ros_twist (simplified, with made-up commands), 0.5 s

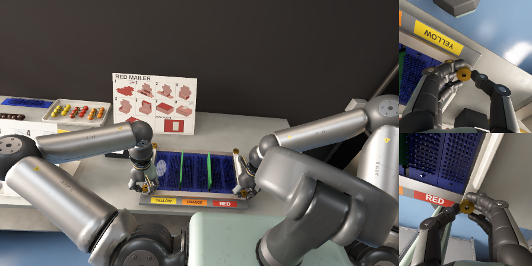R 398 -83 47, 3 -1 -100, 41 -91 2, 23, tips 0 -19 144, 23 10 145, 0 23 148, -23 11 145. L 395 311 47, 2 0 -100, -41 91 0, 23, tips 0 18 145, 23 -10 144, 0 -23 148, -23 -11 144. Base. Camera -81 181 806, 73 -8 -68, 0 -99 11

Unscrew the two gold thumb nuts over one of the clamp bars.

right_twist: {linear: {x: 0.002, y: -0.006, z: 0.011}, angular: {x: 0.02, y: -0.01, z: -0.64}}
right_gripper: {position: 0.030}
right_thumb: {thumb_x: 0.000, thumb_y: -0.014, thumb_z: 0.003}
right_index: {index_x: 0.000, index_y: 0.009, index_z: 0.000}
right_middle: {middle_x: 0.000, middle_y: 0.017, middle_z: 0.002}
right_ring: {ring_x: 0.000, ring_y: 0.010, ring_z: 0.000}
left_twist: {linear: {x: 0.001, y: -0.005, z: 0.009}, angular: {x: 0.01, y: 0.00, z: -0.61}}
left_gripper: {position: 0.030}
left_thumb: {thumb_x: 0.000, thumb_y: 0.016, thumb_z: 0.001}
left_index: {index_x: 0.000, index_y: -0.011, index_z: 0.000}
left_middle: {middle_x: 0.000, middle_y: -0.016, middle_z: 0.002}
left_ring: {ring_x: 0.000, ring_y: -0.010, ring_z: 0.000}
cmd_vel: {linear: {x: 0.000, y: 0.000}, angular: {z: 0.000}}
